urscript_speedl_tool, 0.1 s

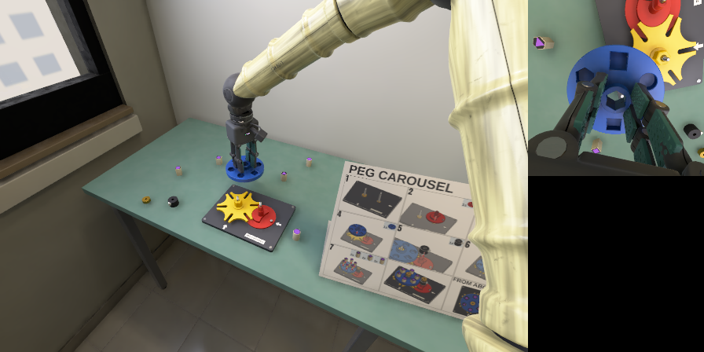R -62 481 630, 0 100 0, -83 0 -56, 33. Base. Head -3 41. Camera 614, 0 65 76, 100 0 0

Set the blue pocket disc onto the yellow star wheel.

speedl(in_tool([0.154, 0.140, 0.001, 0.00, 0.00, 0.51]), a=5)
rq_move(198)
set_base([0.000, 0.000, 0.00])
set_head([0.00, 0.00])
